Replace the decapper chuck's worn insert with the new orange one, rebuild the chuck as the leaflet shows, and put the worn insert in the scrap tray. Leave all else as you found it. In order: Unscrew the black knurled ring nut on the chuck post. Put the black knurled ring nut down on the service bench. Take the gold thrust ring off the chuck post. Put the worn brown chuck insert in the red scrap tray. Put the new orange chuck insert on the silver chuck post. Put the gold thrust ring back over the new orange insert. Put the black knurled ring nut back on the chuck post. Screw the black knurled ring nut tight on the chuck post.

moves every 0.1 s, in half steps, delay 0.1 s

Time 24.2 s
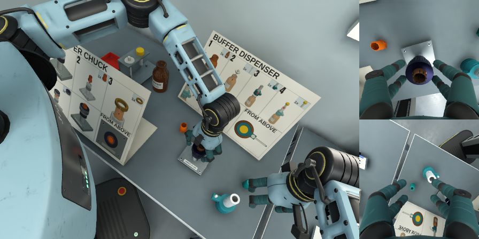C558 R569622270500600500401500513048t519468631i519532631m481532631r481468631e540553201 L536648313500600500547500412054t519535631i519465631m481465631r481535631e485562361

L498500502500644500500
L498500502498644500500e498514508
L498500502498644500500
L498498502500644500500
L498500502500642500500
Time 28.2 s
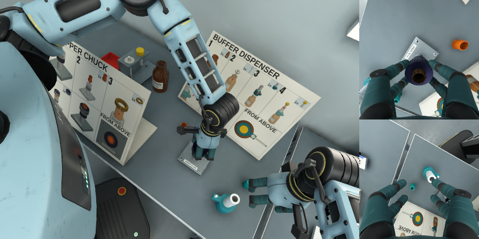C558 R570622270500600500401500513048t519468631i519532631m481532631r481468631e540553201 L536648313500600500478500598034t519524630i519474630m481475630r481525630e485549350

hold
hold
hold
hold
L498500502500504500500t499485495i500525491m500524491r500476491
L498500502500510500500t500495499i500509498m500509498r500492498
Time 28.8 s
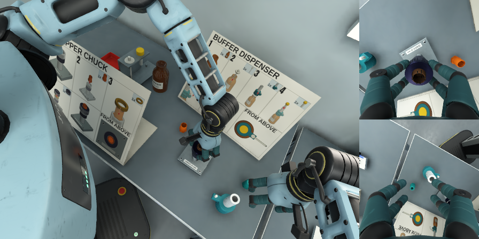C558 R570622270500600500401500513048t519468631i519532631m481532631r481468631e540553201 L536648313500600500456500590034t519524630i519474630m481475630r481525630e485547348

L498500502500516500500t500501500i500499500m500499500r500501500
L498500502500526500500t500503500i500497500m500497500r500503500
L496500501500562500500t500505500i500495500m500495500r500504500
L496500499500600500500t499508500i500492500m500492500r500508500
L496500499500630500500t499508500i500492500m500491500
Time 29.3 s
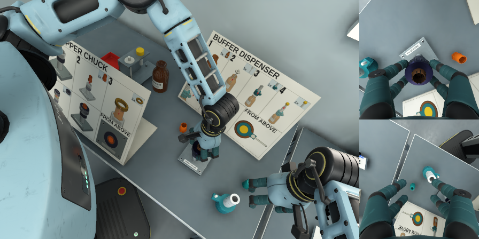C558 R570622270500600500401500513048t519468631i519532631m481532631r481468631e540553201 L536648313500600500478500598043t519529630i519470631m481471631r481529630e485549350

L498498500500642500500t499505500i500496500m500494500
L498498500500646500500t500502501m500498501
L498498502500646500500t500500501
L498500502500646500500r500500501
L498500502500646500500m500501500
